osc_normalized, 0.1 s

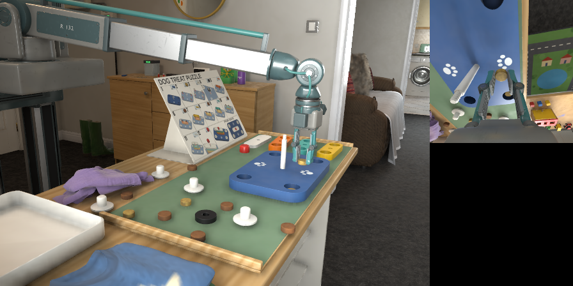R 912 129 83, 0 0 -100, 98 -17 0, 25. Camera 1121 -847 389, -42 87 -27, 90 44 1

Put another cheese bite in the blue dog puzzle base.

[0.016, 0.135, 0.003, 0.000, 0.000, 0.000, 0.53]
